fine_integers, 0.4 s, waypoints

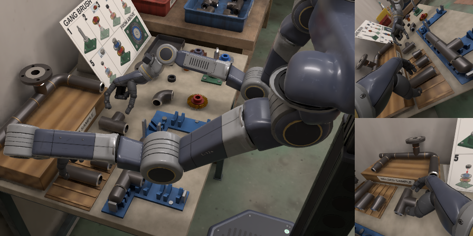R 599 -48 57, 2 69 -72, 100 -3 0, 54, tips 15 12 125, 24 81 125, 6 81 126, -10 40 66, -21 39 59. L 599 235 84, 0 1 -100, 0 100 1, 48, tips 15 -15 124, 23 -78 125, 6 -78 125, -10 -41 66, -22 -39 60. Base. Camera 145 749 880, 21 -69 -69, -95 -32 2
59888,-4794,5694,-18050,-17501,-7277,5397,1469,1227,12467,2351,8130,12550,619,8117,12566,-989,4016,6642,-2150,3897,5928,59861,23514,8376,-35,-31396,-191,4826,1492,-1508,12433,2347,-7822,12512,620,-7847,12540,-964,-4067,6627,-2171,-3862,5959,0,0,0

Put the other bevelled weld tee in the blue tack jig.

60029,-4472,2034,-18044,-17358,-7385,5171,1475,1367,12467,2351,8030,12550,618,8071,12467,-989,4016,6554,-2046,3900,5952,59868,23516,8366,-22,-31392,-189,4787,1481,-1536,12432,2350,-7802,12510,624,-7874,12539,-966,-4067,6577,-2157,-3857,5960,-4,0,0
